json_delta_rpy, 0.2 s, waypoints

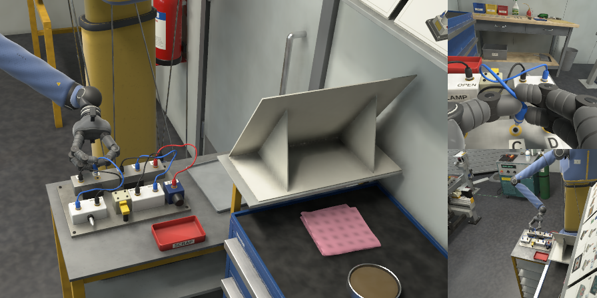R 680 -527 98, 87 -39 -30, -40 -92 3, 0, tips 0 -12 158, 15 0 158, -15 13 162. Base. Camera 1937 -1088 1116, -63 52 -57, 60 80 6

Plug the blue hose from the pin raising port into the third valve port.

{"arm": {"position": {"x": 0.8, "y": 4.4, "z": -2.0}, "rotation": {"roll": -3.4, "pitch": 3.8, "yaw": 2.2}, "thumb": {"thumb_x": 0.0, "thumb_y": 6.1, "thumb_z": -3.1}, "index": {"index_x": 0.0, "index_y": -3.0, "index_z": -1.3}, "middle": {"middle_x": 0.0, "middle_y": -10.1, "middle_z": -5.2}}, "base": {"forward": 0.1, "left": 0.1, "turn_left": 0.1}}
